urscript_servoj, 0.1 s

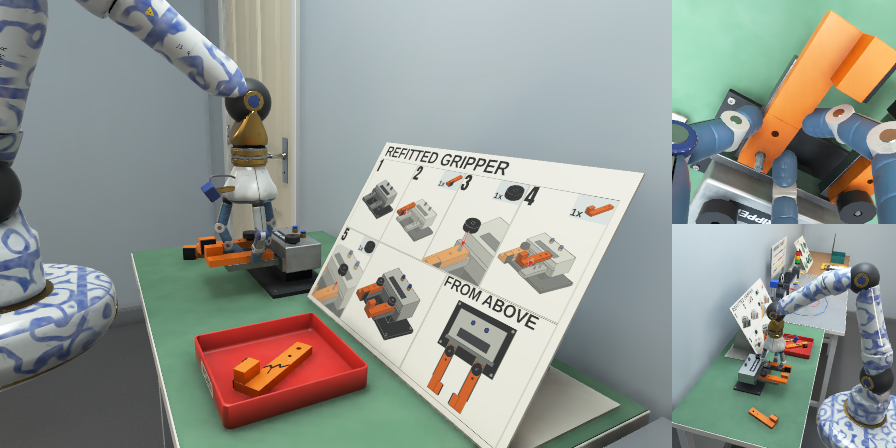R joints 40 18 30 114 -12 52 -94, 445 -102 927, -1 -1 -100, 0 100 -1, 29, tips 0 -24 147, 19 11 145, -18 11 146. Torso joints 481. Base. Camera 212 -821 1165, 47 85 -24, 88 -48 2
servoj([0.6952, 0.3105, 0.5172, 1.9837, -0.2077, 0.9038, -1.6388])
rq_move(203)
set_thumb([0.000, -0.024, 0.147])
set_index([0.019, 0.011, 0.145])
set_middle([-0.018, 0.011, 0.146])
set_torso([0.481])
set_base([0.000, 0.000, 0.0000])

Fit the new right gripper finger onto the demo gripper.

rq_move(230)
set_thumb([0.000, -0.019, 0.146])
set_index([0.018, 0.008, 0.145])
set_middle([-0.018, 0.008, 0.146])
